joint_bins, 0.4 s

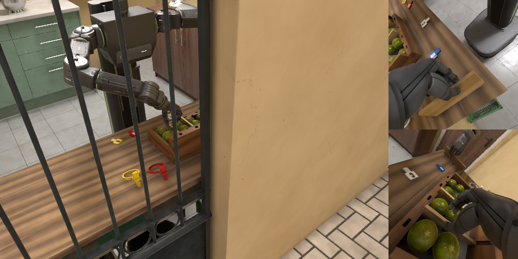R joints 87 33 -102 80 121 -52 -57, 549 -66 101, 0 0 -100, 0 100 0, 27, tips 13 19 104, 20 59 105, 6 59 105, -9 33 55, -19 34 49. L joints 92 72 -113 110 94 -62 -55, 411 330 52, 0 42 -91, 0 91 42, 3, tips 12 -30 104, 20 -46 106, 5 -46 106, -8 -35 47, -18 -35 43. Torso joints 685. Base. Camera 1519 -639 841, -67 47 -57, 59 80 -3

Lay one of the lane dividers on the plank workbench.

116 126 129 121 126 134 121 55 128 131 128 128 123 128 128 124 128 128 128 128 128 128 129 122 123 127 125 125 134 130 6 126 140 132 130 121 131 128 123 131 128 128 128 128 128 128 128 128 128 128
